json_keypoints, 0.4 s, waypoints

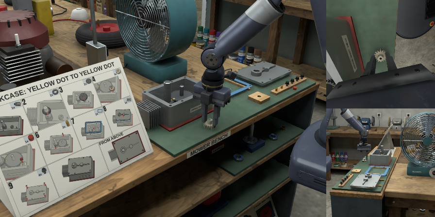R 449 102 38, 1 0 -100, -100 -1 -1, 30. Base. Camera -48 1046 653, 52 -71 -48, -81 -59 0
{"arm": {"points": [448.5, 102.8, 158.0, 474.0, 102.6, 38.1, 424.3, 102.2, 37.9]}, "base": [0.0, 0.0, 0.000]}

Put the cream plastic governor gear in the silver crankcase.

{"arm": {"points": [448.3, 102.8, 158.4, 459.0, 102.5, 38.4, 439.0, 102.3, 38.3]}, "base": [0.0, 0.1, 0.000]}
